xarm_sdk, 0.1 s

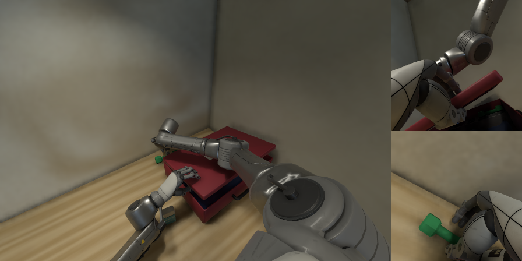R 772 -397 859, -14 3 -99, 96 -24 -14, 43, tips 14 21 134, 25 81 135, 6 81 135, -11 81 131. L 443 -341 967, -15 -88 -44, -14 46 -88, 23, tips 16 -32 133, 24 -70 135, 6 -71 135, -11 -69 131. Base. Head -41 36. Camera 122 -61 1529, 61 -54 -58, -66 -75 0
right.set_servo_cartesian([771.7, -396.8, 859.5, -171.9, 0.2, 76.2])
right.set_gripper_position(353)
right.move_thumb(13.8, 21.4, 134.4)
right.move_index(24.9, 80.5, 135.3)
right.move_middle(6.4, 80.7, 135.4)
right.move_ring(-11.3, 80.9, 131.3)
left.set_servo_cartesian([443.3, -340.6, 966.6, -116.8, -11.0, 176.0])
left.set_gripper_position(187)
left.move_thumb(15.5, -31.7, 133.4)
left.move_index(24.2, -70.4, 134.7)
left.move_middle(6.4, -71.0, 134.5)
left.move_ring(-11.0, -69.0, 131.0)
base.move(0.0, 0.0, 0.0)
head.move(-41.3, 35.5)

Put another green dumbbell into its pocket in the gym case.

right.set_servo_cartesian([773.8, -398.4, 847.8, -171.8, 0.2, 76.3])
right.set_gripper_position(355)
right.move_thumb(14.2, 21.2, 134.4)
right.move_index(24.7, 80.7, 136.0)
right.move_middle(6.9, 81.0, 135.4)
left.set_servo_cartesian([443.5, -340.1, 967.0, -117.3, -11.0, 176.0])
left.set_gripper_position(60)
left.move_thumb(14.6, -43.0, 131.1)
left.move_index(24.4, -65.4, 133.7)
left.move_middle(6.4, -68.9, 133.8)
left.move_ring(-11.0, -67.4, 130.1)
base.move(0.2, 0.0, 0.0)
head.move(-41.2, 35.5)
